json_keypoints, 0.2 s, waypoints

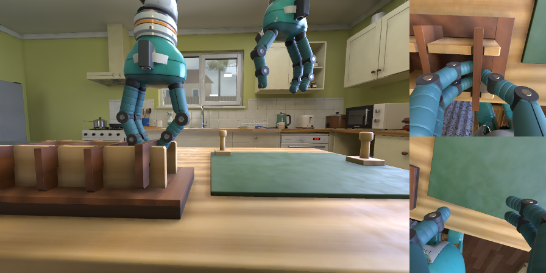R 430 -289 193, 1 0 -100, 0 -100 0, 74, tips 0 -46 145, 12 45 146, -12 45 147. L 436 -46 80, 2 3 -100, -41 -91 -4, 3, tips 0 10 145, 12 -11 146, -12 -11 146. Base. Head -21 4. Camera 181 -32 110, 93 -35 -8, -35 -94 0
{"right": {"points": [428.9, -289.0, 313.1, 429.5, -242.6, 192.9, 429.7, -336.2, 193.2], "thumb": [0.0, -46.0, 145.2], "index": [11.5, 44.6, 146.2], "middle": [-11.5, 44.7, 146.7]}, "left": {"points": [433.1, -49.4, 200.3, 430.9, -56.6, 80.0, 440.4, -35.3, 80.8], "thumb": [0.0, 9.5, 144.9], "index": [11.5, -11.0, 146.1], "middle": [-11.5, -10.7, 146.2]}, "base": [0.0, 0.0, 0.000], "head": [-0.358, 0.076]}

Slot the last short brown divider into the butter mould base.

{"right": {"points": [428.9, -289.1, 313.1, 429.5, -242.5, 192.9, 429.6, -336.5, 193.3], "thumb": [0.0, -46.6, 145.2], "index": [11.5, 45.0, 146.1], "middle": [-11.5, 45.0, 146.7]}, "left": {"points": [433.0, -49.3, 193.3, 431.6, -55.1, 73.0, 439.7, -36.8, 73.7], "thumb": [0.0, -21.5, 124.9], "index": [11.5, 12.8, 133.6], "middle": [-11.5, 13.1, 133.7]}}
